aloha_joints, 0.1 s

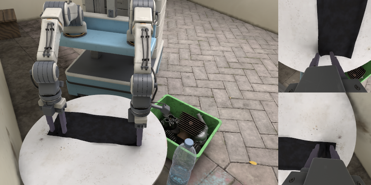R joints -19 64 50 -1 62 15, 861 6 345, 8 0 -100, 7 -100 0, 36. L joints 13 57 66 0 57 -88, 824 309 342, 0 0 -100, -97 -25 0, 36. Torso joints 163. Camera 1322 392 960, -77 -14 -62, -21 98 4
[0.223, 0.988, 1.158, -0.003, 0.995, -1.537, 0.44, -0.326, 1.122, 0.866, -0.025, 1.075, 0.264, 0.45, 0.163]

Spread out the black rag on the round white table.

[0.223, 0.990, 1.098, -0.002, 1.053, -1.529, 0.44, -0.324, 1.087, 0.872, -0.025, 1.103, 0.260, 0.45, 0.163]
